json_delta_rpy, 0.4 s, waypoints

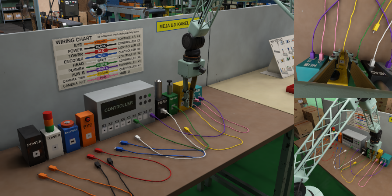R -26 -803 923, 0 -5 -100, 100 -1 0, 15. Base. Camera 1041 233 1540, -56 -74 -37, -79 61 -2

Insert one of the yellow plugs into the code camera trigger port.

{"arm": {"position": {"x": 0.0, "y": -10.0, "z": -0.7}, "rotation": {"roll": -0.1, "pitch": 0.0, "yaw": -0.3}, "grip": 0.00}, "base": {"forward": -0.5, "left": 0.0, "turn_left": 0.0}}
